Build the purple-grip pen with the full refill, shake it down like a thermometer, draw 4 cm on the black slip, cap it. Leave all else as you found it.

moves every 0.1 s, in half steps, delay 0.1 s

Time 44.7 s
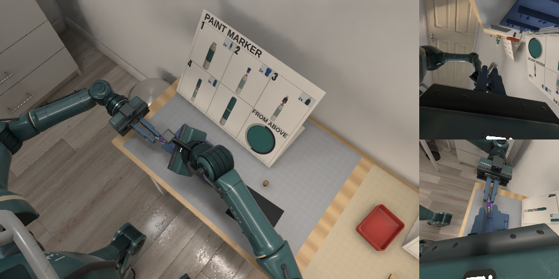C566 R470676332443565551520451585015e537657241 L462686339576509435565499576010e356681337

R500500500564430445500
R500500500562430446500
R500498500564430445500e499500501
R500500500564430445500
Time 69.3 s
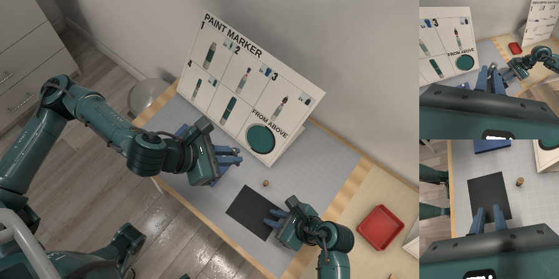C566 R539708288454582534559500580020e549661197 L514640312582554521525501403010e416637345

L499646504
L499430499504500484500
L492370492508500475500
L489588497496500518500e500530503
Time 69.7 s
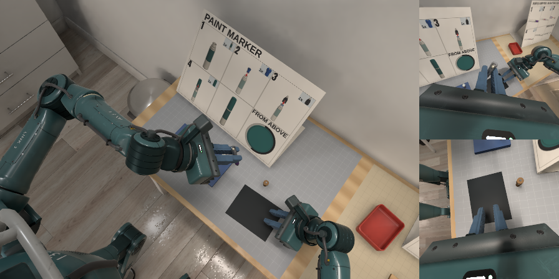C566 R539707288454582534559500580020e549662197 L513640311582554521525501403010e415638345

Re500498500 L499650513492500528500
L503438511504500484500e490478501
L500292503513500459500
L497356497508500472500
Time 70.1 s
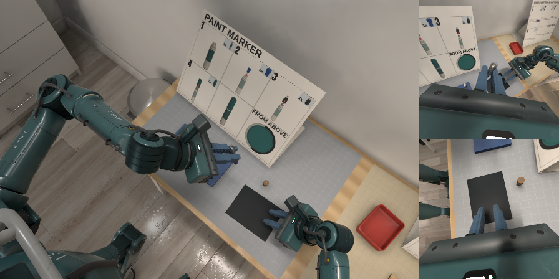C566 R539708288454582533559500580020e549661197 L513636313584550522525501403010e414636346

hold
hold
L500504500
L501582501496500518500
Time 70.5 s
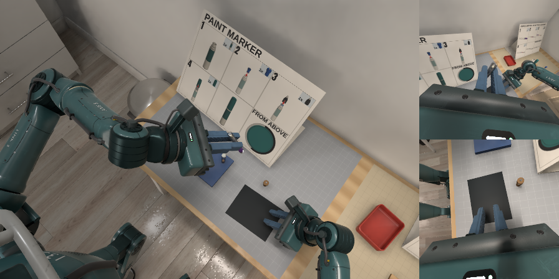C566 R540708288454582533559500580020e549661197 L513632313586546522525501403010e413635346

L500724503486500548500e511574503
Re500502500 L500674500489500537500
L501420496506500483500e497468497
L497364492508500475500
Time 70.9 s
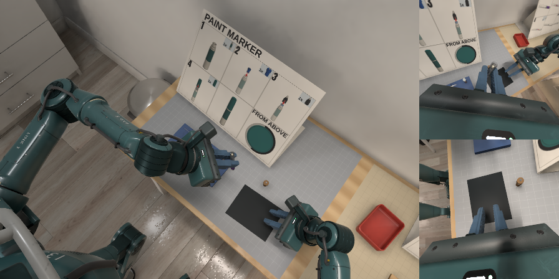C566 R540709289454582533559501580020e549662197 L514651314579558521525501403010e414642346

L489576489493500518500
L493638499490500527500
L501426504506500483500e492468500
L499366501508500475500
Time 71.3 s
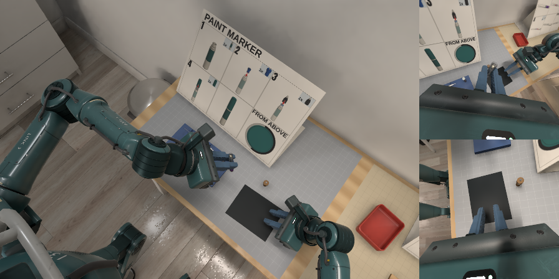C566 R540708289454582533559501580020e549662197 L513650313579558521525500403010e414642346

L493582499494500517500
L500644503
L506428500504500484500e500474497
L503364494508500475500
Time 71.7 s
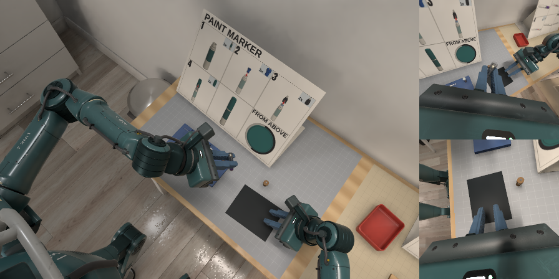C566 R540708289454582533559501580020e549662197 L513650314579557521525500403010e414642346

L496586496494500520500
L500648503492500528500
L503432500504500484500e496472499
L497368492508500475500
